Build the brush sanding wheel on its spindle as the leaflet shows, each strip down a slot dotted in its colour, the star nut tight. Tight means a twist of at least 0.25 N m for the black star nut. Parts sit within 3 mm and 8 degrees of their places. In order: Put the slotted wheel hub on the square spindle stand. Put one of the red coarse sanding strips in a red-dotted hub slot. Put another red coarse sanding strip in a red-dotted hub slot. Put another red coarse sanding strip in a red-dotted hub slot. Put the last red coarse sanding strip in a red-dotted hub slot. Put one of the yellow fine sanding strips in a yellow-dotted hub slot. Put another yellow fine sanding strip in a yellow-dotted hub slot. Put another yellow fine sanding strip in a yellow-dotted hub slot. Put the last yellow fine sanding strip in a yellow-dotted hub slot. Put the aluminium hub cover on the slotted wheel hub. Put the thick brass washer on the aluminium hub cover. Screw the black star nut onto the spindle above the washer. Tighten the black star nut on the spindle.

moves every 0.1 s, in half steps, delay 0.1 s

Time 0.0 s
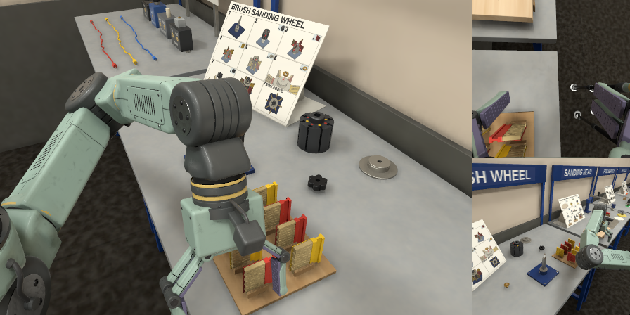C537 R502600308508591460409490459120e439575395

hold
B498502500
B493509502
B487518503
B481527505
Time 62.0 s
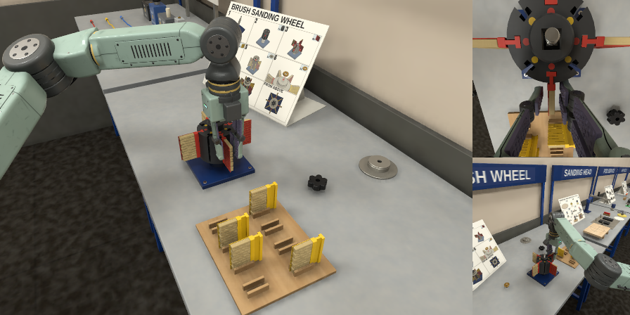C537 R498611409501600501591499541026e408562411

hold
R502484500
R504468501500502498505
R508450491503514492500
R511444480508528487500
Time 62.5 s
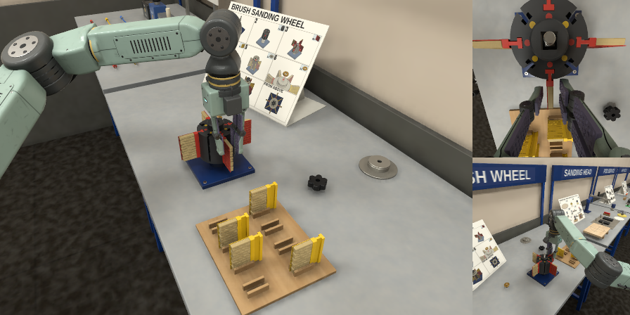C537 R498606409502600501592498539028e408560411

R516458466515544480500
R519482459520556477497
R521496457524562476500e477536518
R523500457529562474500e484550522
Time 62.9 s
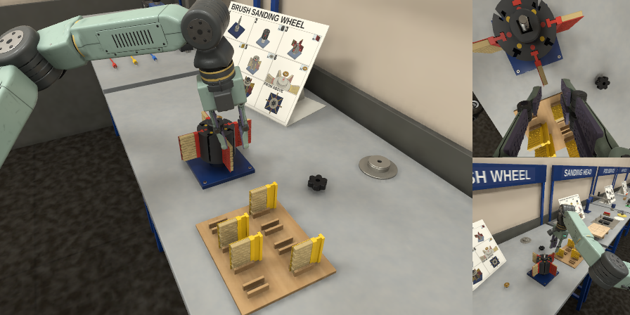C537 R502599401518598510598481505030e404557410

R525500457532558477500e487538516
R523500459536556479500
R521502457540558480500
R521506459541556482500
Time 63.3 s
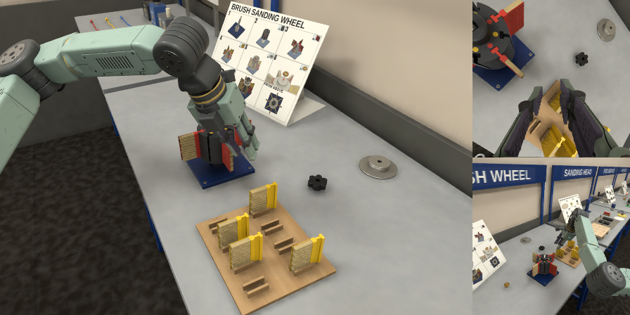C537 R506599392540589521586471459028e401565414

R521510459545554483500
R519512459547550483500
R517516460549548486500
R514518464546540489500
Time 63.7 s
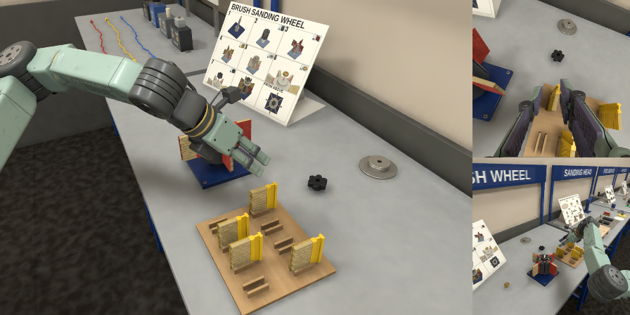C537 R511601384560575529560483422028e398566414

R511524471536530492500
R507524483523518496500
R503516494
hold
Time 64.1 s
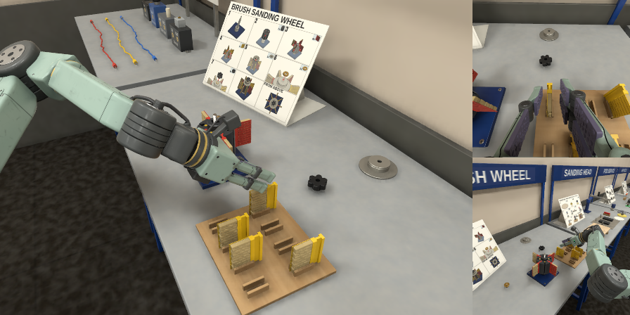C537 R513606379569564533543500410028e399565414

hold
R500500500
R500502500
R499512504
R499526508
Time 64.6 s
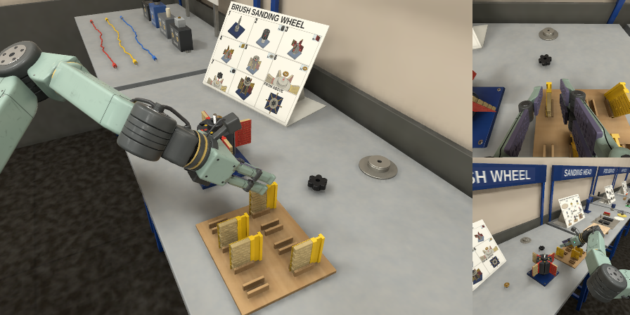C537 R513606379569564533543500410028e399565414

R499548508
R499560504
R500552502
R500534502
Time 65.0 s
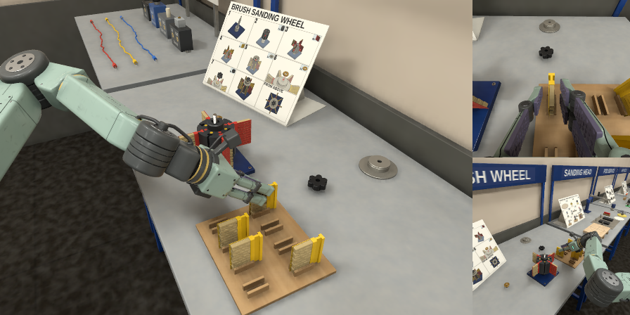C537 R513616380569565533544500410028e399570415

R500518502
hold
hold
R500500500500500500472
hold
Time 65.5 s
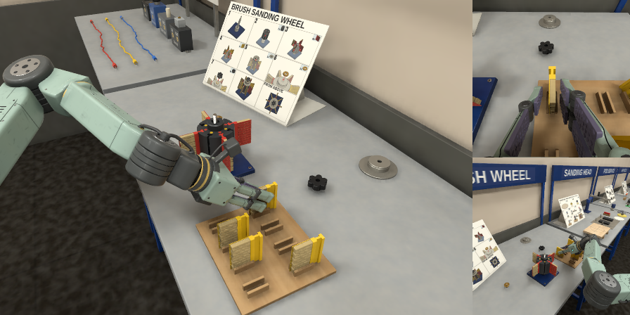C537 R513620380569564533544500410028e400573416

hold
hold
hold
hold
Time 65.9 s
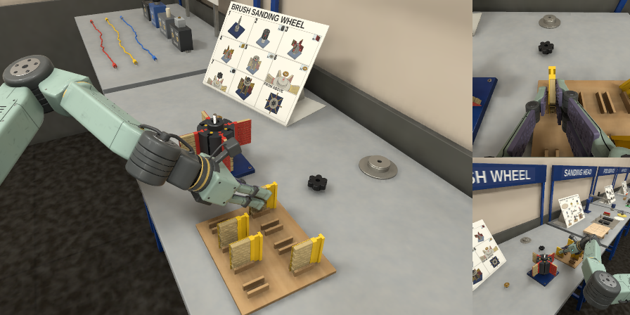C537 R513620380569564533544500410009e400573416

hold
hold
hold
hold
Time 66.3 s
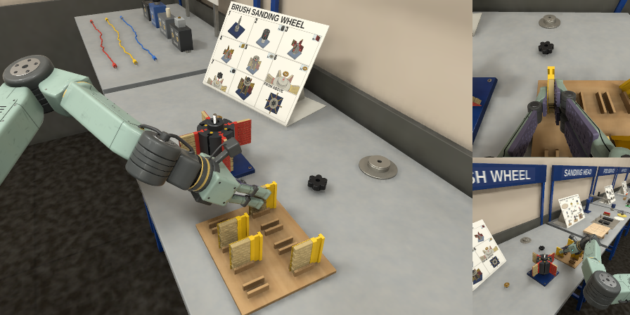C537 R513620380569564533544500410009e400573416

hold
hold
R500484500
R500464500
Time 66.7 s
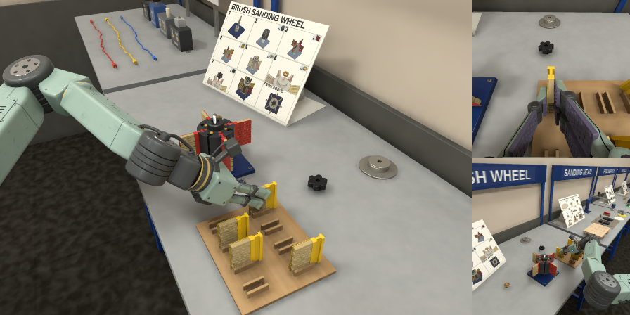C537 R513620380569564533544500410008e400573416

R498432500e489460490
R496406497e486448486
R494392501500506500500e474452486
R490392511500512500500
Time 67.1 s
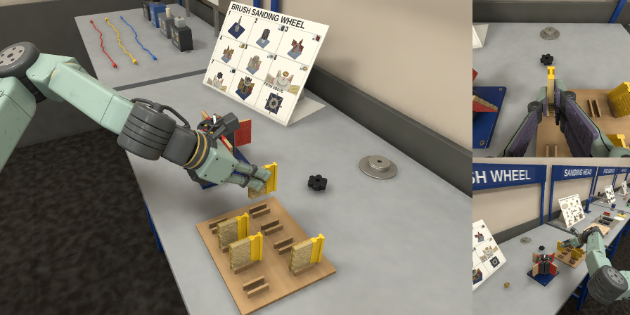C537 R512604380569564533543500410008e398566414

R477404531500522498500
R460414548500530498500
R446432570500534498500
R440450583500536500500
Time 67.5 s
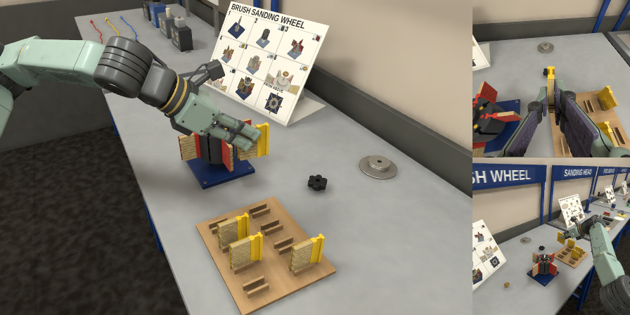C537 R506585387574564521527500404008e385564414

R434470593500538500500
R432486592500536500500
R432500596500536500500
R431508598500536500500e470584499
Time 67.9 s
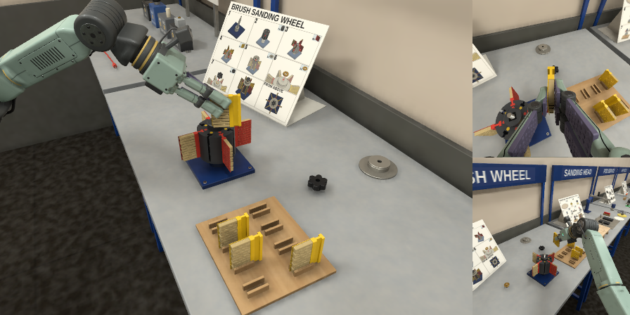C537 R492579406577564501502500400008e367580414

R432516592500536502500e488576502
R435524587500536502500e496556501
R441536577500532502500e498546498
R446550570500528502500
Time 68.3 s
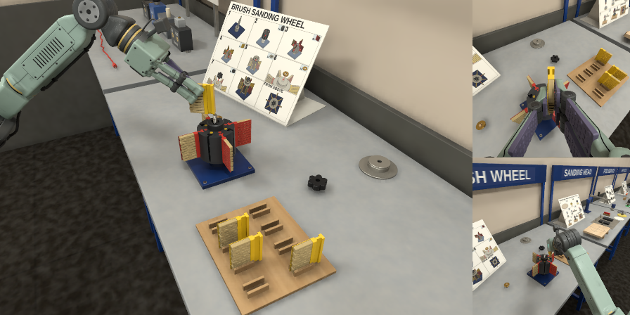C537 R478582424575564481476500403008e363595414

R467548543502518500500
R485546518
R497526504
R500510500500500502500
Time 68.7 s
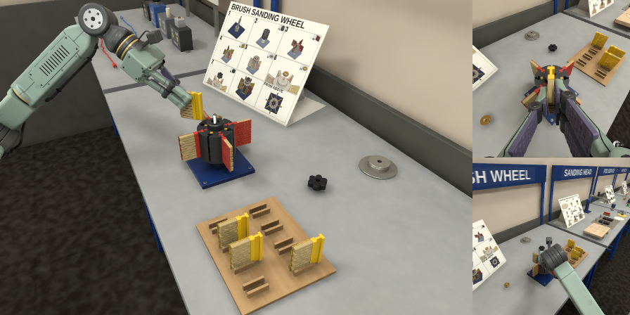C537 R472590432573564474466500406008e362603413

R500502500
hold
hold
R500504498502500500500
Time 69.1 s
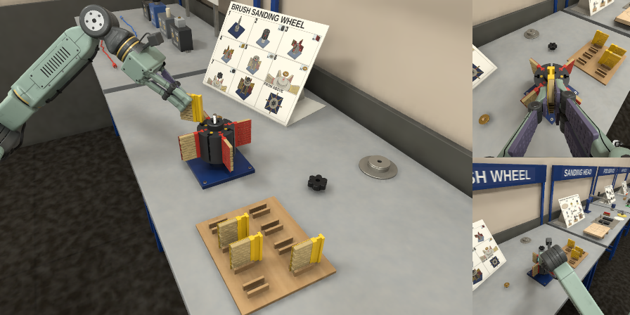C537 R472591432572564473466500406008e362603413

R502508498
R502514498
R502516500
hold
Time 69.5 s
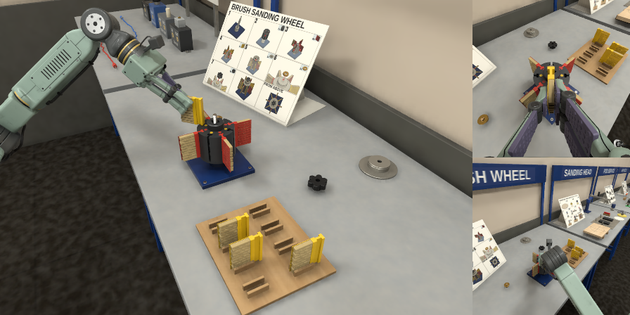C537 R473593432572564474465501406008e362604413

R500504500
hold
hold
R502516498
R502534498
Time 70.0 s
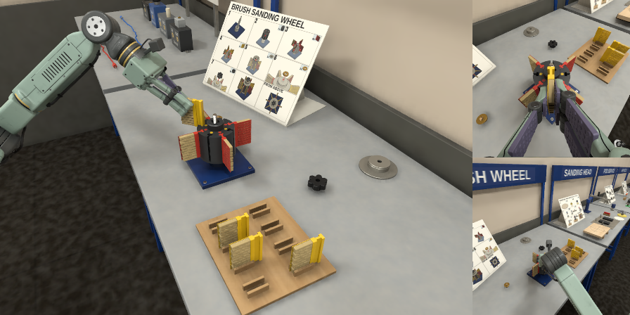C537 R473594432572564474466501406008e362605413

R505558497500496500500
R507572495
R507566495500496498500
R507546497
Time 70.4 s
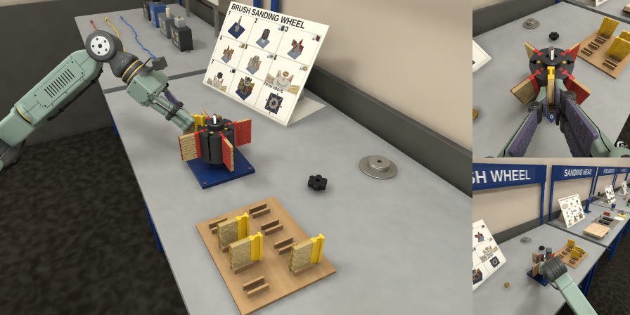C537 R473606431573564476468501405008e360612411

R507522497500498500500
R506510499
hold
hold
R507502497500500500518
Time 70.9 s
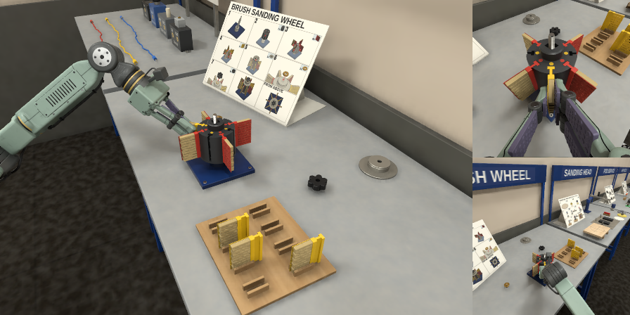C537 R472610431573564476468501405008e358616409

hold
hold
hold
hold
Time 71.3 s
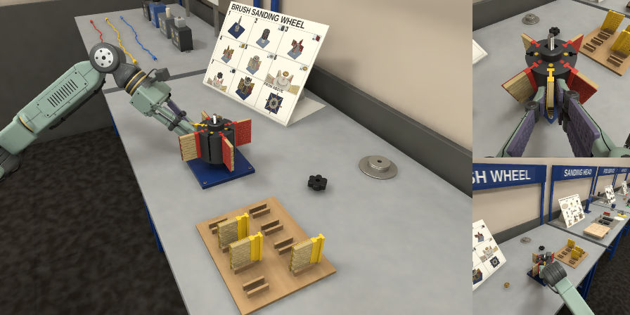C537 R474610431573564476468501405019e359616410

hold
hold
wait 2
R498484502
R498464500500500500505
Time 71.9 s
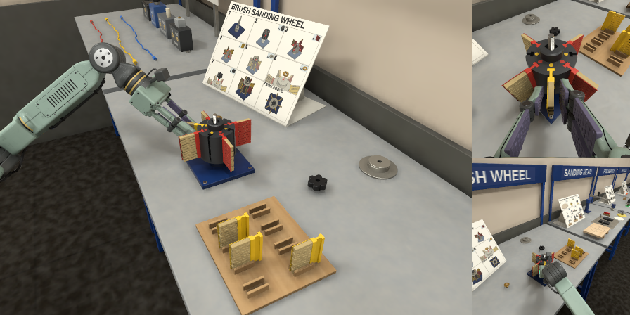C537 R473610431573564476468501405026e359616410

R502438488500498502500
R510428473499496508500
R519448446495492517500
R526478427494486527497
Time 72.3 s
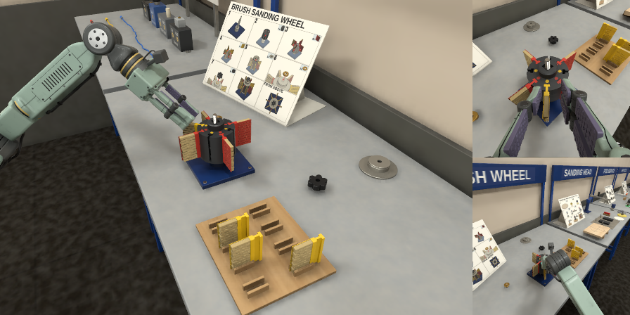C537 R474598427571567477470499404031e360608412

R530498418493482531500
R532504418493480533500
R529506420493480533500
R527508421495478532500
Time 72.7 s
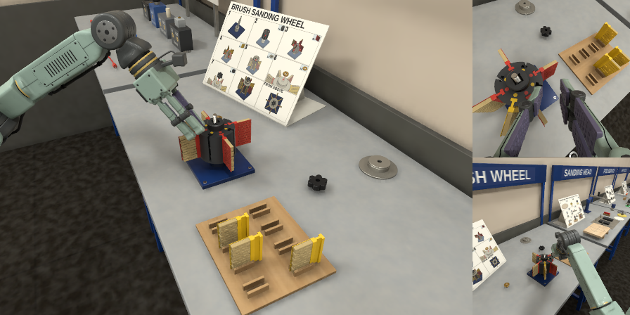C537 R481597410557580482485489402028e365592415

R526508417497478532500
R525510419497478530500
R526508415497476530500
R526508415499476530500
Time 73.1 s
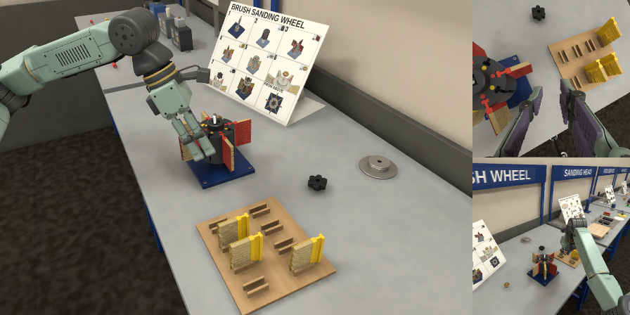C537 R486599393539591488504485401028e376576416

R530504418501476531500
R533502422501476531500e604446483
R533506424501474529500e610468482
R530514428503474529500e609476477
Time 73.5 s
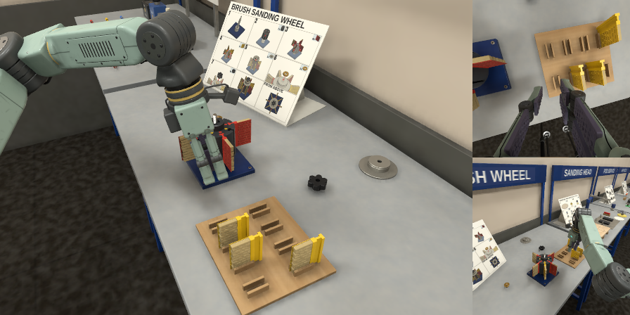C537 R492600376520598494524489404028e395561413

R526524425506476527500e611494476
R524532427506478523500e602502474
R517538446504486515500
R510532473503494507500
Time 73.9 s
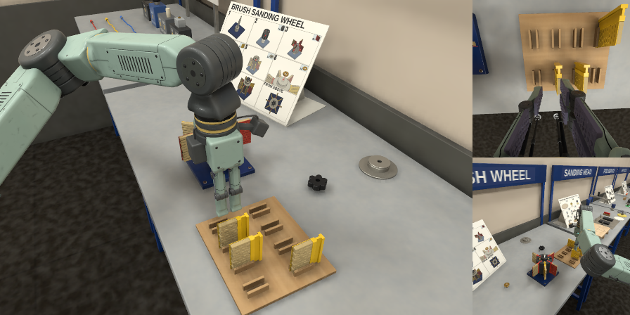C537 R498606361502600500542499409028e418559408

R504518490
hold
hold
R500500502
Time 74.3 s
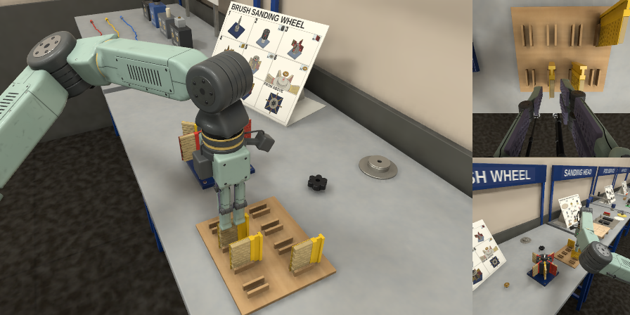C537 R499609359500600501543500410028e423559406

hold
hold
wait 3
R498510500
R498522500500498502500
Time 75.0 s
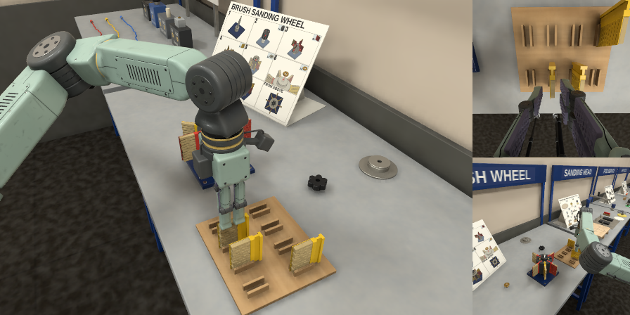C537 R499609359501600501543500410028e422559407

R500538500
R500548498
R500540498498500500500
R500526500
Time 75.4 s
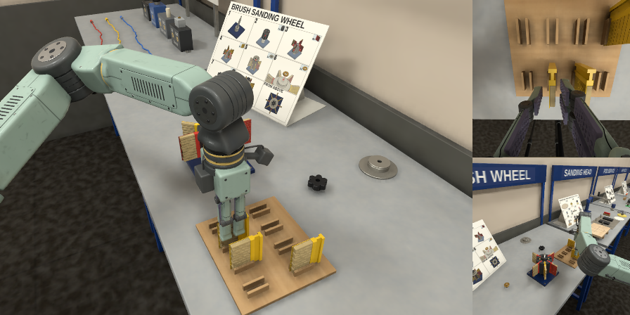C537 R498617359499600500544500410028e423562408

R500514500
hold
hold
R500498500500500500472
hold
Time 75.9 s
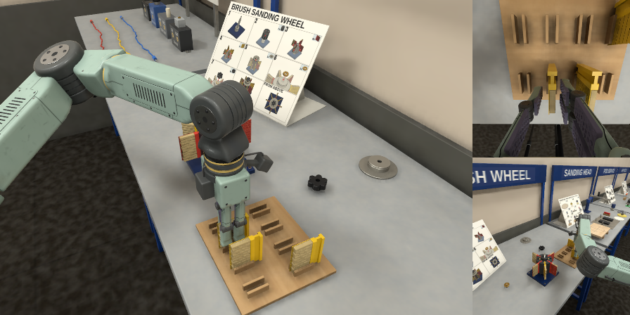C537 R498620359500600500544500410028e423564408

hold
hold
hold
hold
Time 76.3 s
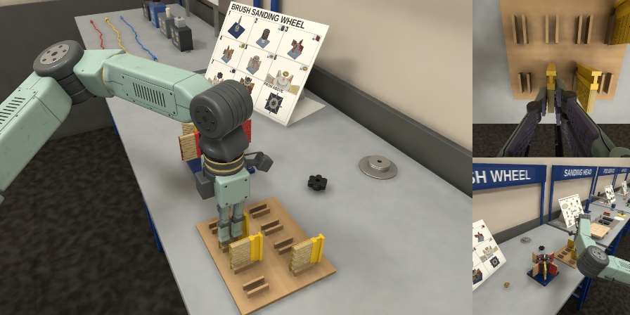C537 R498620359500600500544500410009e423564408

hold
hold
R500500502
hold
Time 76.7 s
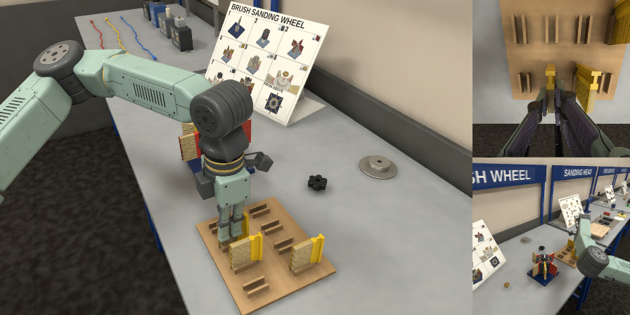C537 R498620359500600500544500410008e423564408

hold
R500486500
R502466500
R504436501
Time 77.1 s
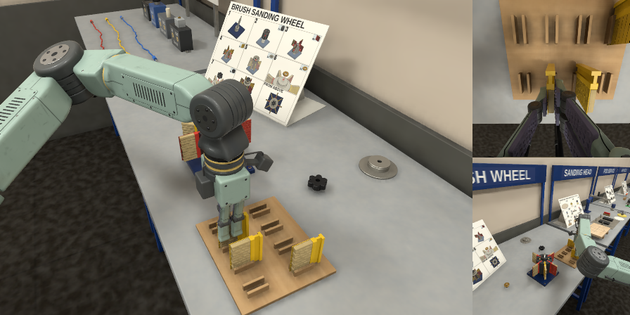C537 R498619359500600499543499410008e423564408

R505412505502496500500
R503404519500482500500
R502416537500464500500
R505440554500446500500e483474493
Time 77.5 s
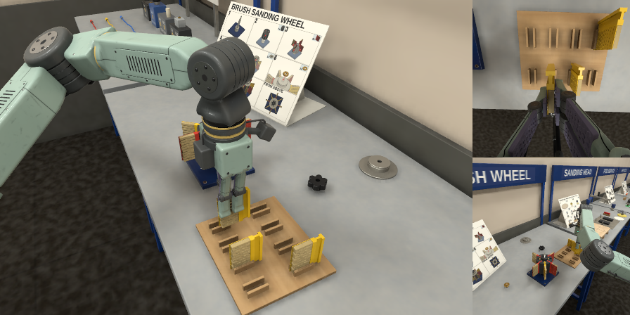C537 R499602360500600500548500412008e422556405

R511464557500432500500e494500501
R509478558500426502500e493502503
R506482560500426502500e488488498
R508482562502424500500e485480495
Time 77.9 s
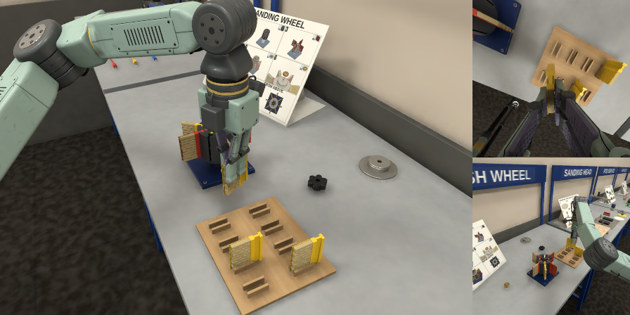C537 R501593372500600499582500442008e419553405

R510488560502426498500e492496501
R512490561502426498500e499508504
R510494562500426500500
R508496562500426500500
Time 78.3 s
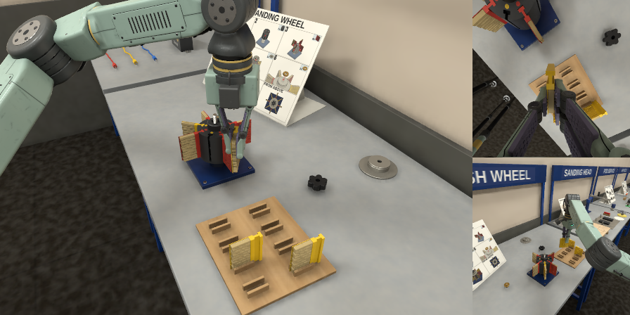C537 R503590385500600500600500493008e418552405

R506496560500426500500
R506494562502426500500
R506492564502424500500
R505492566502424500500
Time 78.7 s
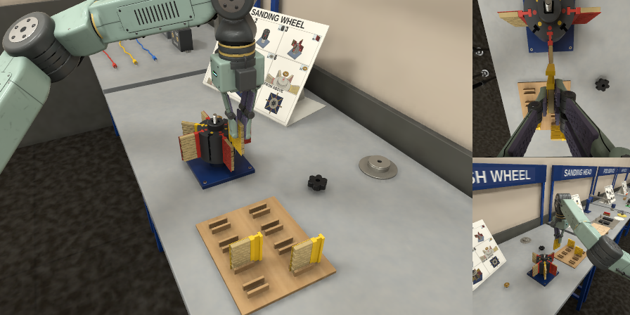C537 R504589398500600499589501545008e417550404

R505494566500426500500
R507500568500428498500
R508506564502434498500
R508514550502456500500
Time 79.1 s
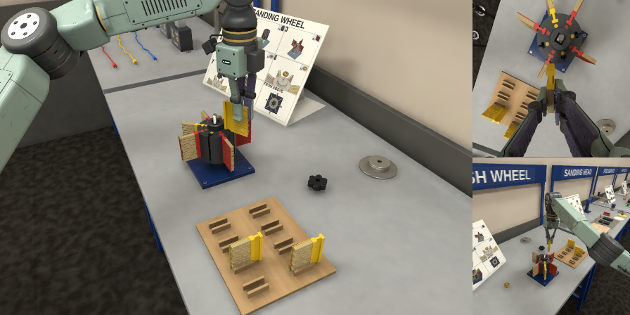C537 R505588411500600499553501585008e418548402

R507520530502480500500
R504516515
R501506504500498500500
hold
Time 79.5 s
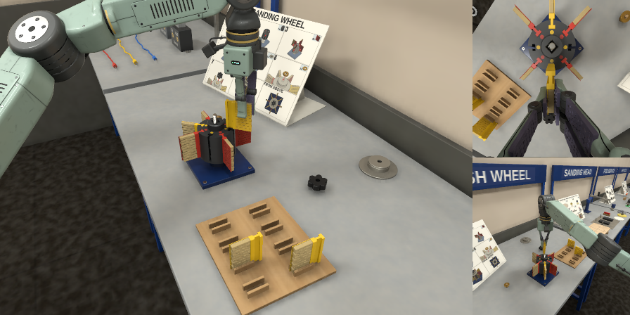C537 R507591419500600500534500594008e420549402

hold
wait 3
R500498498
hold
hold
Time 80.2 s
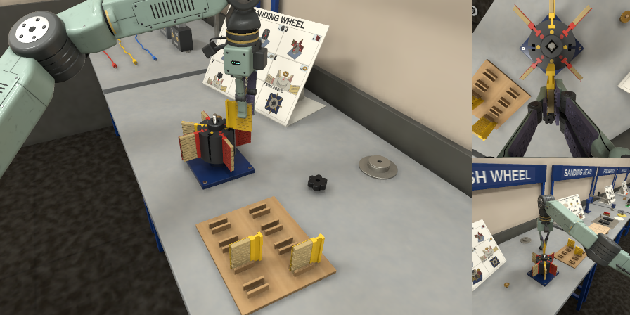C537 R507591419500600500533500594008e420549402

hold
R502506500
R506510503498500502500
R506516501
R504518499
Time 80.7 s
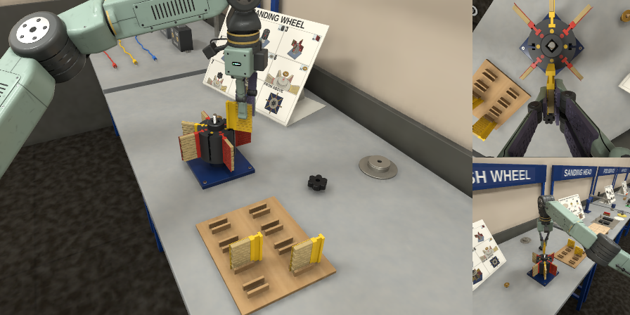C537 R507592419500600499533501594008e421550402

hold
hold
R502502500
hold
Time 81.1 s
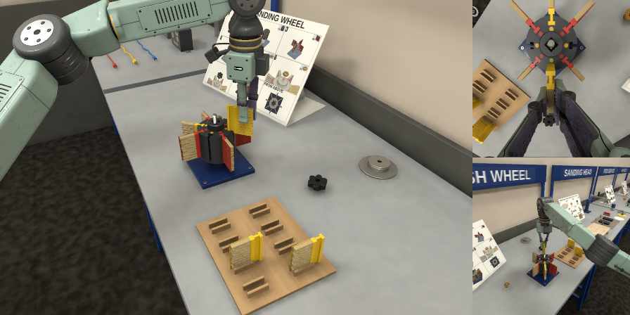C537 R508594419499600499533501594008e421551403

R502504500
R502514498
R500532498
R498558500
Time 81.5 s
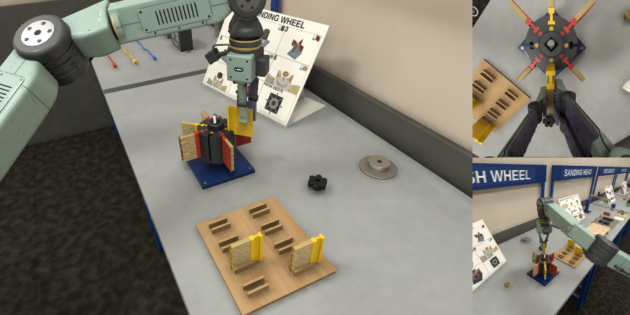C537 R508595419499600499533501594008e421551403

R498574502
R500564502
R502540500e498524512
R502518500
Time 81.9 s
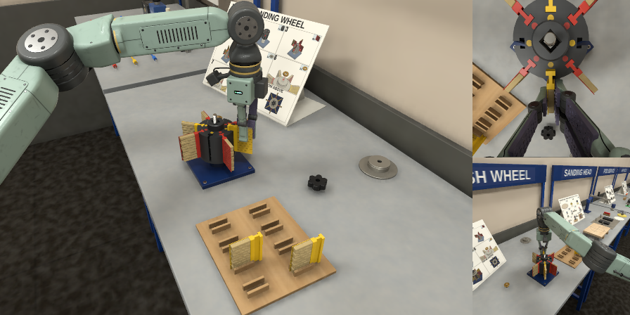C537 R508608419499600499533502594008e419556406

R500506500
hold
hold
R500504500500500500518
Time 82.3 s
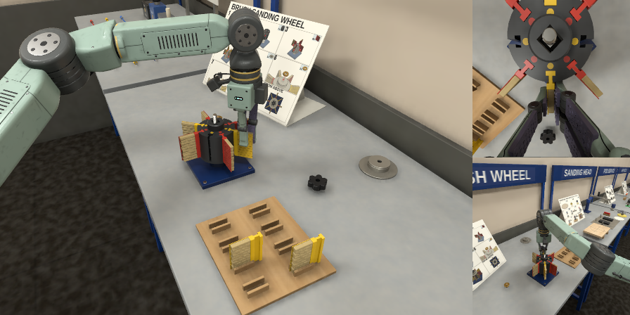C537 R508610419499600499533501594008e419558407

hold
hold
hold
hold
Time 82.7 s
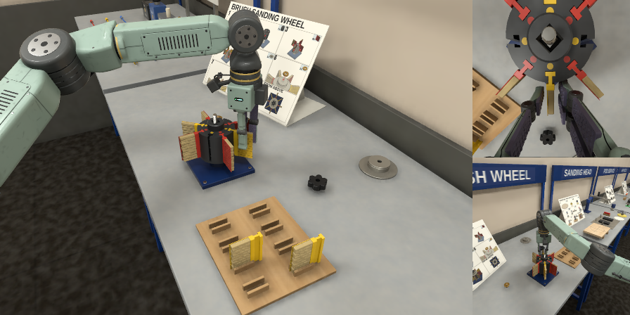C537 R508611419499600499533501594027e419558407

hold
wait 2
R500484498
R501464496500502500505
R505440481501510496500
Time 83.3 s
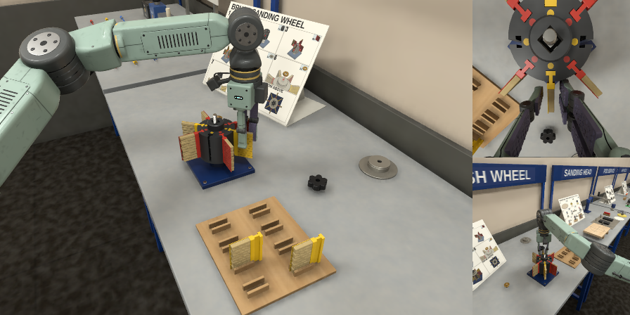C537 R508609419499600499533501594026e419558407

R510428465503522492500
R517446446510542487500e490486498
R523472435515558482505e484510512
R523494431517566481500e485530520
